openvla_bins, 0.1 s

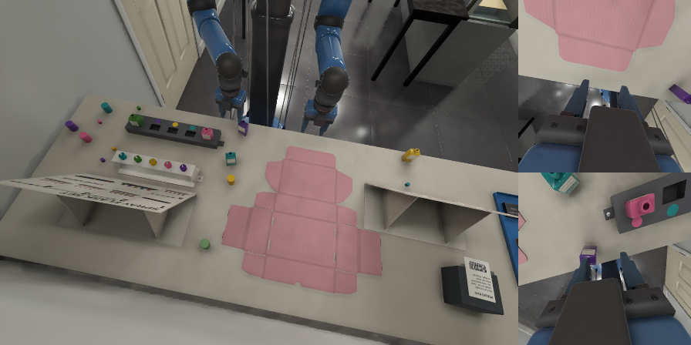R -104 -216 899, -7 44 90, -95 -30 7, 56. L 192 -155 855, -7 44 90, -98 -17 1, 56. Base. Camera 827, 6 -44 -90

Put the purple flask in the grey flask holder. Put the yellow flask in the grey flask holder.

136 129 130 128 128 128 153 151 130 130 128 128 128 153 128 128 128
